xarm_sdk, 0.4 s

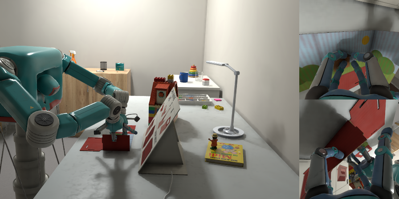R 450 -77 82, 0 64 -77, -1 77 64, 36, tips 0 -25 111, 90 0 114, 0 25 111, -90 0 114. L 450 -6 20, 0 -42 -91, 71 -64 30, 20, tips 0 17 123, 16 0 123, 0 -16 123, -17 0 123. Base. Camera 645 -1297 538, -4 97 -23, 100 4 2
right.set_servo_cartesian([450.5, -76.9, 82.4, 140.1, 0.1, -179.7])
right.set_gripper_position(245)
right.move_thumb(0.0, -25.0, 110.9)
right.move_index(89.9, 0.0, 113.9)
right.move_middle(0.0, 24.7, 111.2)
right.move_ring(-89.8, 0.0, 113.9)
left.set_servo_cartesian([450.3, -6.2, 19.6, 162.0, 17.1, 42.3])
left.set_gripper_position(132)
left.move_thumb(0.0, 16.6, 123.1)
left.move_index(16.0, 0.0, 123.1)
left.move_middle(0.0, -16.4, 123.0)
left.move_ring(-16.7, 0.0, 123.3)
base.move(0.0, 0.0, 0.0)

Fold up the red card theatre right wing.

right.set_servo_cartesian([451.0, -78.7, 81.9, 139.7, 0.1, -179.7])
right.set_gripper_position(241)
right.move_thumb(0.0, -24.6, 110.8)
right.move_index(94.4, 0.0, 109.9)
right.move_middle(0.0, 25.1, 111.1)
right.move_ring(-94.4, 0.0, 109.9)
left.set_servo_cartesian([449.7, -6.6, 15.1, 162.1, 17.2, 42.4])
left.set_gripper_position(179)
left.move_thumb(0.0, 16.5, 123.0)
left.move_index(23.0, 0.0, 125.1)
left.move_middle(0.0, -22.6, 125.9)
left.move_ring(-16.9, 0.0, 123.7)
base.move(-0.2, 0.0, 0.0)
